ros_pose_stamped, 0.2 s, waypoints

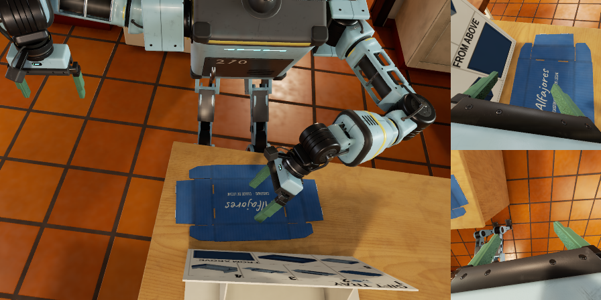R 357 -487 265, 0 0 -100, 0 -100 0, 110. L 555 -14 103, 25 -58 -78, -94 3 -33, 110. Base. Camera 982 -192 942, -56 11 -82, 6 99 9
right_pose: {position: {x: 0.3565, y: -0.4869, z: 0.2647}, orientation: {x: -1.000, y: 0.000, z: 0.000, w: 0.000}}
right_gripper: {position: 0.1100}
left_pose: {position: {x: 0.5547, y: -0.0144, z: 0.1031}, orientation: {x: 0.617, y: -0.712, z: 0.320, w: 0.099}}
left_gripper: {position: 0.1100}
base: {forward: 0.0000, left: 0.0000, turn_left: 0.000}

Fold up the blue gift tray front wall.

right_pose: {position: {x: 0.3565, y: -0.4871, z: 0.2646}, orientation: {x: -1.000, y: 0.000, z: 0.000, w: 0.000}}
left_pose: {position: {x: 0.5356, y: 0.0062, z: 0.0839}, orientation: {x: 0.655, y: -0.703, z: 0.247, w: 0.125}}
base: {forward: -0.0001, left: 0.0001, turn_left: 0.000}
